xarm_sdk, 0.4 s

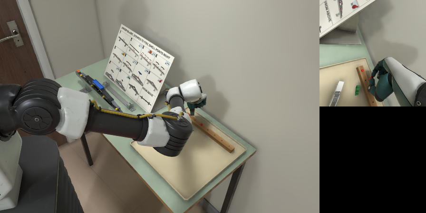R 350 -681 75, -10 -10 -99, 89 -45 -4, 0, tips 18 35 106, 19 54 108, 7 43 71, -9 40 63, -20 37 57. Base. Camera -462 -346 916, 71 -16 -68, -22 -98 0
arm.set_servo_cartesian([349.8, -680.6, 75.4, -177.6, 7.6, 63.8])
arm.set_gripper_position(0)
arm.move_thumb(17.9, 34.8, 105.9)
arm.move_index(19.4, 54.4, 107.7)
arm.move_middle(6.7, 43.0, 71.1)
arm.move_ring(-9.5, 39.8, 63.2)
arm.move_little(-19.8, 37.3, 57.2)
base.move(0.0, 0.0, 0.0)

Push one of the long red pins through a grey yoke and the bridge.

arm.set_servo_cartesian([359.1, -638.8, 116.3, -164.1, 25.5, 90.1])
arm.move_thumb(18.5, 37.8, 104.6)
arm.move_index(19.1, 50.6, 106.0)
arm.move_middle(6.7, 43.0, 71.0)
arm.move_ring(-9.6, 40.0, 63.3)
arm.move_little(-19.9, 38.0, 56.6)
